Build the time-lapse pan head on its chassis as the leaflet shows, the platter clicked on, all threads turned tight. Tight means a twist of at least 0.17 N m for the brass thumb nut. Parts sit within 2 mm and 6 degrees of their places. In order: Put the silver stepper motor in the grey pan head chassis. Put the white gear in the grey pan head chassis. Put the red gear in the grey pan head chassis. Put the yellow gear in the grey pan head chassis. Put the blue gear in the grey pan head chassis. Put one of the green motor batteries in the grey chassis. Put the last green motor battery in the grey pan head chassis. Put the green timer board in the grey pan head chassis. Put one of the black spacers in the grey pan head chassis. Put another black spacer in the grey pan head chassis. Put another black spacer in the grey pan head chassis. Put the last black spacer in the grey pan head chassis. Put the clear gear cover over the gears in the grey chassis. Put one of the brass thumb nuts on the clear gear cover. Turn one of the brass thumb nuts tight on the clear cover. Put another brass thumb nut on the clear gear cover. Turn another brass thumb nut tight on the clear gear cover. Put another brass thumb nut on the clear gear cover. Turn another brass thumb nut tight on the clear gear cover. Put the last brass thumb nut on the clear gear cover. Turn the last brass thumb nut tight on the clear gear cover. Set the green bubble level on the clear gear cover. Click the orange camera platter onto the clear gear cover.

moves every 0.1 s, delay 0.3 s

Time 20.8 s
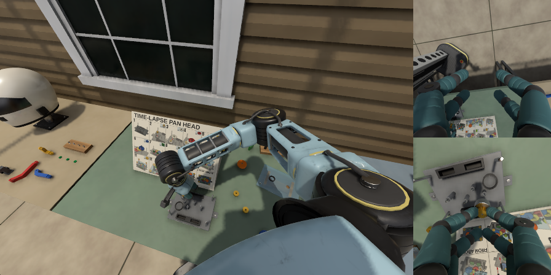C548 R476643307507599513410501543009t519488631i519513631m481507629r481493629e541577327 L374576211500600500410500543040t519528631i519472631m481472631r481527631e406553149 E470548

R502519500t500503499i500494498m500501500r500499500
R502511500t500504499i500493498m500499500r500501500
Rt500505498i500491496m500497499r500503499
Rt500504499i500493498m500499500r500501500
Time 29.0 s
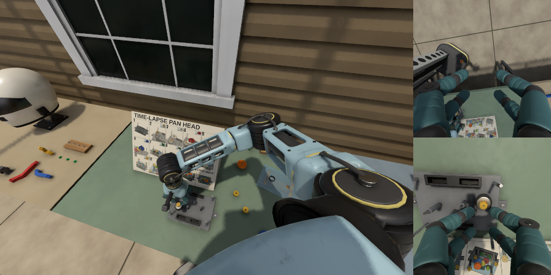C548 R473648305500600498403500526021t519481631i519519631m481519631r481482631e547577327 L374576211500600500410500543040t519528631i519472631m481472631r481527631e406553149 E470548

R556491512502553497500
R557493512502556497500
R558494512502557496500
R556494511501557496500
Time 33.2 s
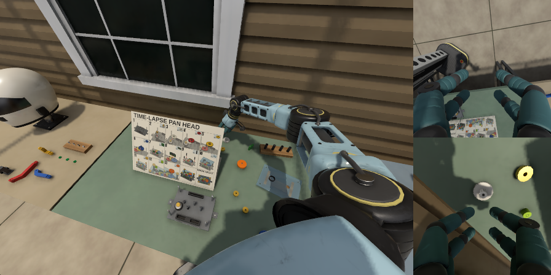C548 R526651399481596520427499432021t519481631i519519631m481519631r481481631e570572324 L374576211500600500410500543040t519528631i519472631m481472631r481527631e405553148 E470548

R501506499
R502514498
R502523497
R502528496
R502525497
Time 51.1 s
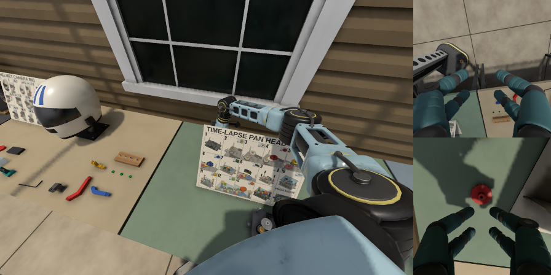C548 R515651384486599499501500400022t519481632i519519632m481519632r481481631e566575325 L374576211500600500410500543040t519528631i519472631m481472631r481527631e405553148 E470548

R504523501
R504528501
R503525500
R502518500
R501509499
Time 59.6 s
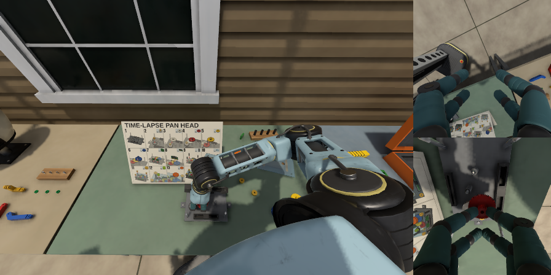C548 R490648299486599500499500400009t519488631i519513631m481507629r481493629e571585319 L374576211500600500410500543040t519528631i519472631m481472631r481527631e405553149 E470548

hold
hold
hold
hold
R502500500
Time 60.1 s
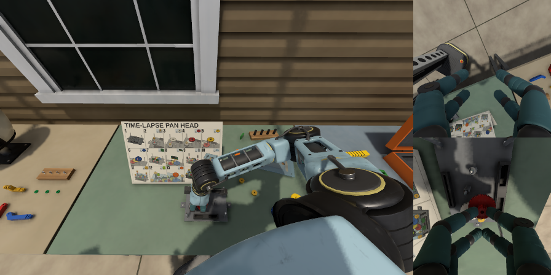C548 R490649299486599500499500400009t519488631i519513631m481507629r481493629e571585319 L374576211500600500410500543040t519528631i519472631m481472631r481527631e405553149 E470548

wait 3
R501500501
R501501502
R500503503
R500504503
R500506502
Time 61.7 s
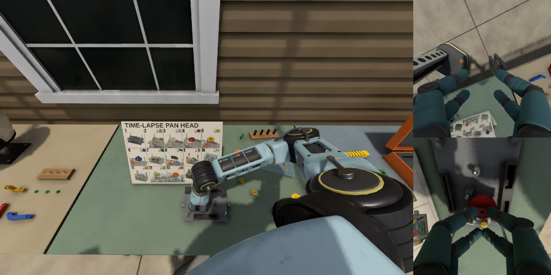C548 R490653300486599500499500400009t519488631i519513631m481507629r481493629e571586318 L374576211500600500410500543040t519528631i519472631m481472631r481527631e405553149 E470548

Rt500501500i500497499m500499500r500501500
Rt500499500i500501500m500501500r500499500
Rt500497500i500503500m500503500r500497500
R501500499t500495500i500505500m500505500r500495500
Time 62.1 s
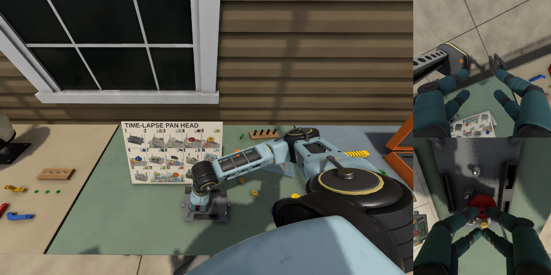C548 R490653300486599500499500400010t519487631i519513632m481507629r481493629e571586318 L374576211500600500410500543040t519528631i519472631m481472631r481527631e405553149 E470548

Rt500495499i500505499m500508501r500493501
Rt500496500m500508502r500493502
Rt500498500i500501500m500507502r500494502
hold
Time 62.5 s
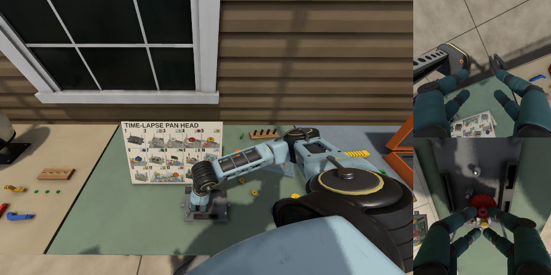C548 R490653300486599500499500400020t519482631i519518631m481513629r481487629e571586318 L374576211500600500410500543040t519528631i519472631m481472631r481527631e405553149 E470548

Rr500497501
Rr500498500
hold
Rm500501500
hold
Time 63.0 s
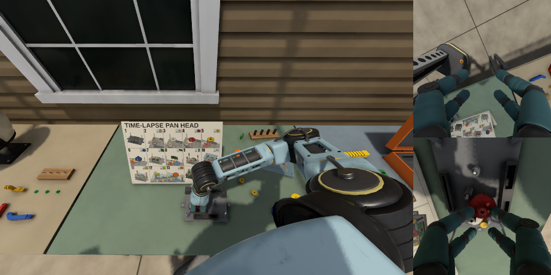C548 R490653300486599500499500400021t519481631i519519631m481518631r481482631e571586318 L374576211500600500410500543040t519528631i519472631m481472631r481527631e405553149 E470548

hold
R501495500
R501488500
R503479500501499500500
R507472501500497500500
R516469504500493501500
R528471508500487502500r500499500
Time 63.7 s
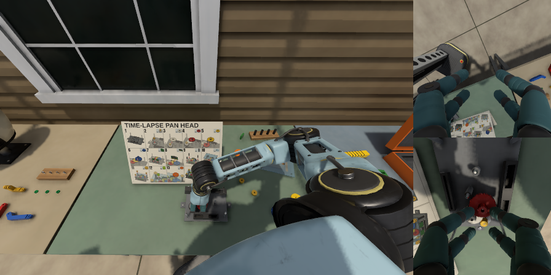C548 R490651300486599500499500400021t519481631i519519631m481519631r481482631e572585319 L374576211500600500410500543040t519528631i519472631m481472631r481527631e405553149 E470548

R544480512499480504500
R557490516499473505500
R568499520498468505500
R575504522498465505500
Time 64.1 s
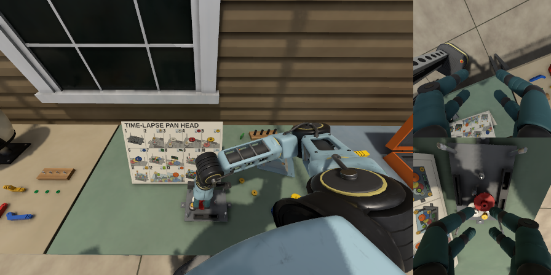C548 R496642302484599499509501400021t519481631i519519631m481519631r481481631e582577318 L374576211500600500410500543040t519528631i519472631m481472631r481527631e406553149 E470548

R578506523497464505500
R579507522496463505500
R579508517496463505500
R580508512496463505500e519468467
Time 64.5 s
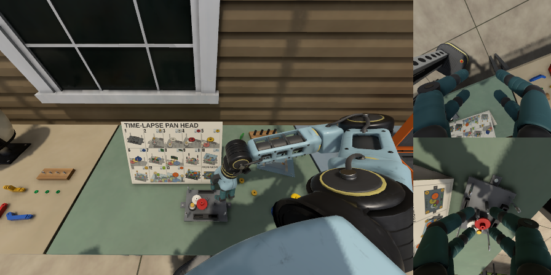C548 R518641308480598490544500410021t519481631i519519631m481519631r481481631e602560305 L374576211500600500410500543040t519528631i519472631m481472631r481527631e405553149 E470548

R580508504496463505500e514476470
R580508496495463504500
R580508490495463503500
R580508486494463502500
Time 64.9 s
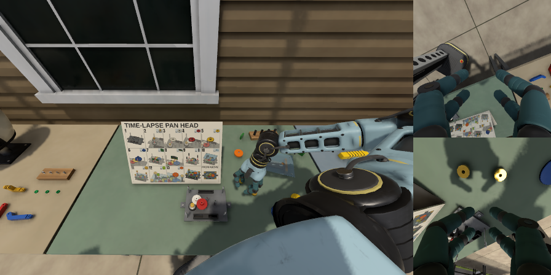C548 R544644314482596478577500436021t519481631i519519631m481519631r481481631e610548293 L374576211500600500410500543040t519528631i519472631m481472631r481527631e405553149 E470548

R579508485494463501500
R576508485494464500500
R569507487495468500500
R559506489495472499500
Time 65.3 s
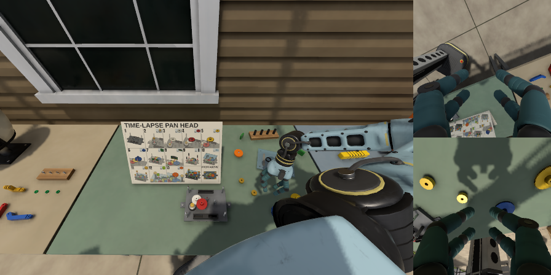C548 R571647310490594466596501473021t519481631i519519631m481519631r481481631e612542286 L374576211500600500410500543040t519528631i519472631m481472631r481527631e405553149 E470548

R545504492496479499500
R531503494497485499500
R517502497499491499500
R508501498
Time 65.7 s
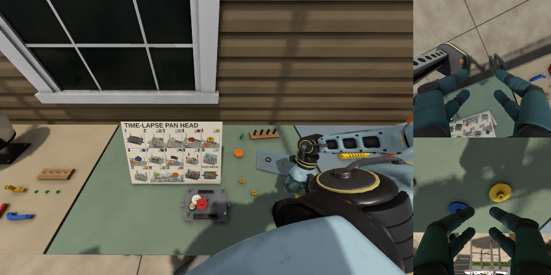C548 R596649306504591459599501511021t519481631i519519631m481519631r481481631e612539284 L374576211500600500410500543040t519528631i519472631m481472631r481527631e405553149 E470548

hold
hold
hold
hold
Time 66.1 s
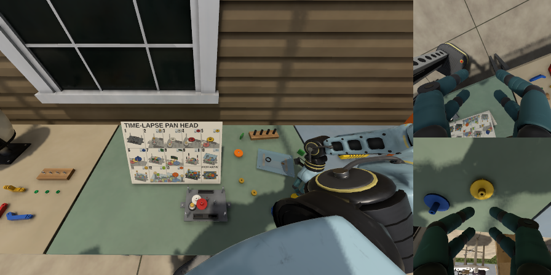C548 R600650305507591459598500519021t519481631i519519631m481519631r481481631e612539284 L374576211500600500410500543040t519528631i519472631m481472631r481527631e405553149 E470548

hold
R499500500
R498500500
hold
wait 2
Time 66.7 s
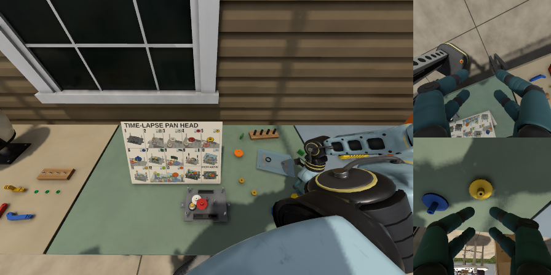C548 R600650305508591459598500519021t519481631i519519631m481519631r481481631e612539284 L374576211500600500410500543040t519528631i519472631m481472631r481527631e405553149 E470548

R499507499
R499515499
R499524498
R499529499
R499526499
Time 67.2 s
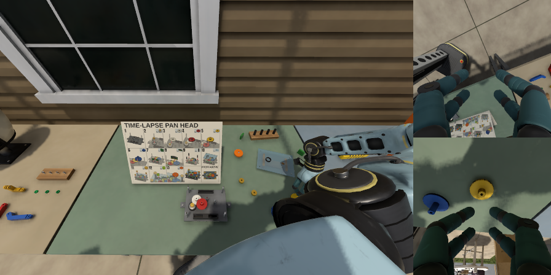C548 R600651305508591459598500519021t519481631i519519631m481519631r481481631e611540286 L374576211500600500410500543040t519528631i519472631m481472631r481527631e405553149 E470548

R499518499
R500509499
hold
hold
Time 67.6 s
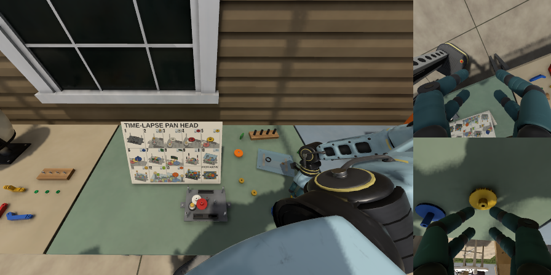C548 R599660305508591458598500519021t519481631i519519631m481519631r481481631e610545290 L374576211500600500410500543040t519528631i519472631m481472631r481527631e405553149 E470548

Rt500505500i500494500m500495500r500505500
R500500500
Rt500505500i500494500
Rt500504500i500496500m500495500r500505500
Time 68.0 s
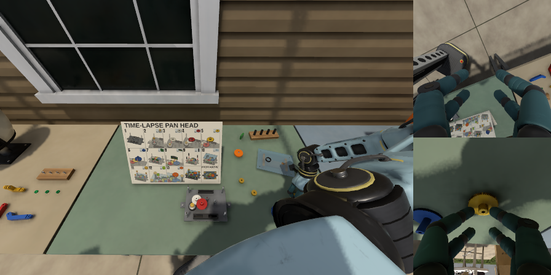C548 R599661305508591459598500519020t519482631i519518631m481518631r481481631e610546291 L374576211500600500410500543040t519528631i519472631m481472631r481527631e405553149 E470548

Rt500502499i500496498m500498499r500502499
Rt500505497i500491496m500494497r500507497
Rt500505498m500494497
Rt500506498i500491497m500494498r500506498
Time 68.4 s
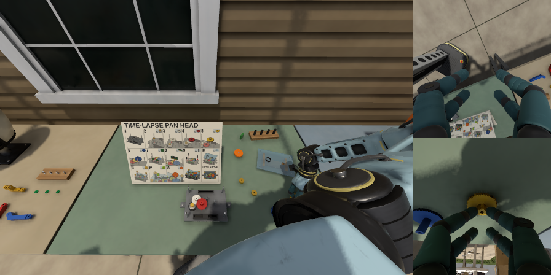C548 R599661305508591459598500519010t519487631i519513631m481512631r481487631e610546291 L374576211500600500410500543040t519528631i519472631m481472631r481527631e405553149 E470548

hold
hold
hold
R500494500
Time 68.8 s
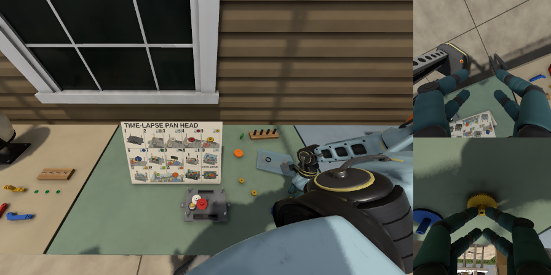C548 R599661305508591459598500519009t519487631i519512631m481507628r481492628e610546291 L374576211500600500410500543040t519528631i519472631m481472631r481527631e405553149 E470548

R501486500
R504474504e505488484
R508463508e505483480
R515454517
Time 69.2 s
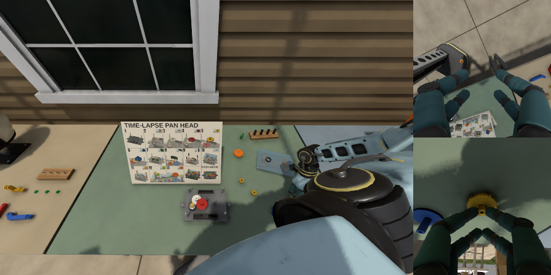C548 R599660305508591459598500519009t519487631i519512631m481507628r481493629e610545290 L374576211500600500410500543040t519528631i519472631m481472631r481527631e405553149 E470548

R522449526
R527449532
R528453534
R523463528
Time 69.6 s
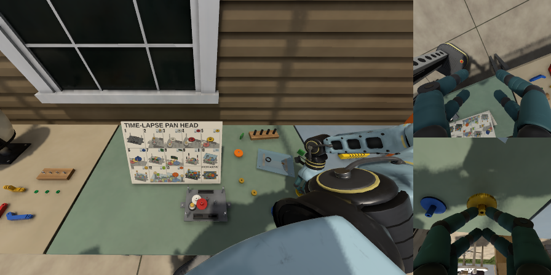C548 R605643311508591459598500519009t519487631i519512631m481507628r481493629e612539283 L374576211500600500410500543040t519528631i519472631m481472631r481527631e405553149 E470548

R517474521
R510485512
hold
hold
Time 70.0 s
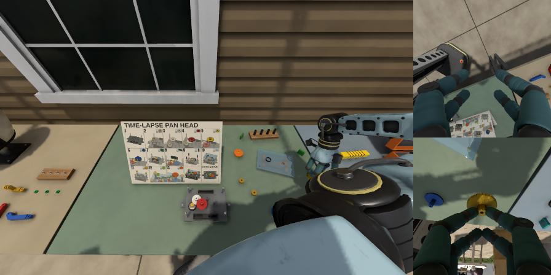C548 R612632319508591459598500519009t519487631i519512631m481507628r481493629e612536281 L374576211500600500410500543040t519528631i519472631m481472631r481527631e405553149 E470548

hold
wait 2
R501499500e502504497
R502498499e504508493
R504496499e506513489
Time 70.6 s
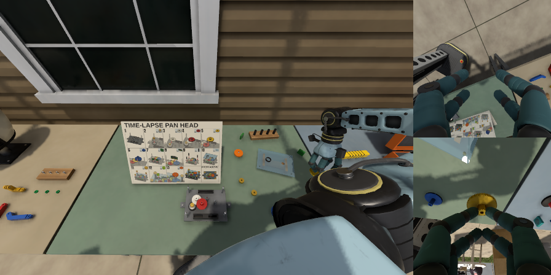C548 R613631321508591459598500519009t519487631i519512631m481507628r481493629e612536281 L374576211500600500410500543040t519528631i519472631m481472631r481527631e405553149 E470548

R506496498500500499500e507517485
R505496497e507520485
R504498497e507526483
R501500498e506529485
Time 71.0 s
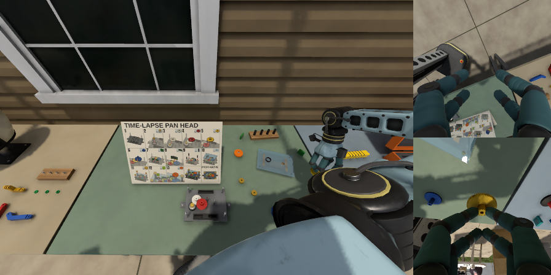C548 R614630321508591459598500519009t519487631i519512631m481507628r481493629e614540278 L374576211500600500410500543040t519528631i519472631m481472631r481527631e405553149 E470548

R498502499e505532487
R495503501e502532491 Le499500500
R494503502499500501500e501528493
R494503502e500522496 Le499500499
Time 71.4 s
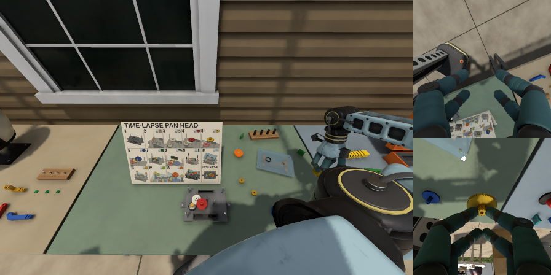C548 R615630320509591459598499519009t519487631i519512631m481507628r481493629e616549273 L374576211500600500410500543040t519528631i519472631m481472631r481527631e405553149 E470548

Re499517499
R497501501
hold
hold
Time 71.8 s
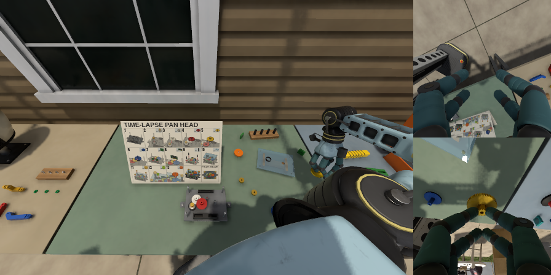C548 R613631321508590458598500519009t519487631i519512631m481507628r481493629e616558271 L374576211500600500410500543040t519528631i519472631m481472631r481527631e405553149 E470548

hold
hold
R492500498
R483501496
R465502493501499500500
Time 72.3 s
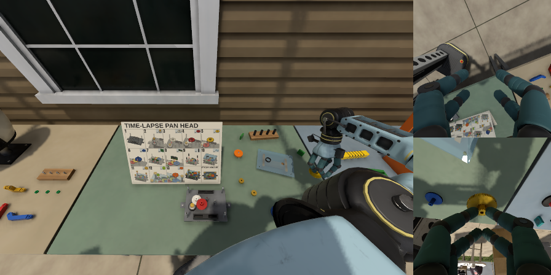C548 R613631321508590458598500519009t519487631i519512631m481507628r481493629e616559272 L374576211500600500410500543040t519528631i519472631m481472631r481527631e405552149 E470548

R449503491
R435504489500499500500e499502508
R427505487500499500500e497502517
R423505486e495503524
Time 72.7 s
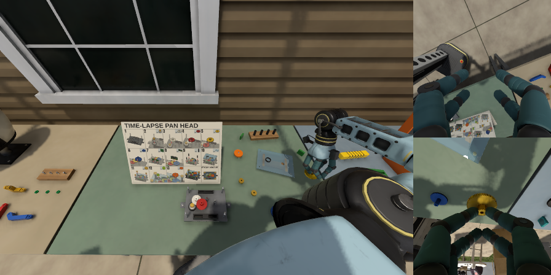C548 R603632319509591459598499520009t519487631i519512631m481507628r481493629e616558271 L374576211500600500410500543040t519528631i519472631m481472631r481527631e405552149 E470548

R421505486500499501500e492501533
R420505486e488499542
R420505485500499501500
R421505485500499501500
